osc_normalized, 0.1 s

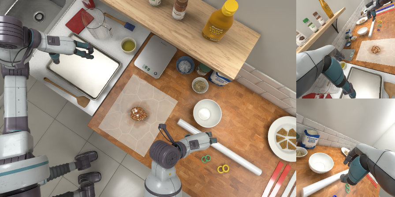R 873 167 1093, 31 -2 -95, 95 -5 31, 41, tips 21 27 153, 30 88 155, 6 89 154. L 410 607 1207, 0 0 -100, -100 0 0, 119, tips 21 14 152, 30 -130 154, 6 -130 154. Camera 655 259 1988, 3 15 -99, 98 -20 0

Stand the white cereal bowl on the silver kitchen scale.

[0.010, 0.069, -0.057, -0.002, -0.034, -0.008, 0.30, 0.000, 0.000, 0.000, 0.000, 0.000, 0.000, 0.000, 0.000, 0.000, 0.000, 0.000, 0.000, 0.000, 0.000, 0.000, -1.00, 0.000, 0.000, 0.000, 0.000, 0.000, 0.000, 0.000, 0.000, 0.000]
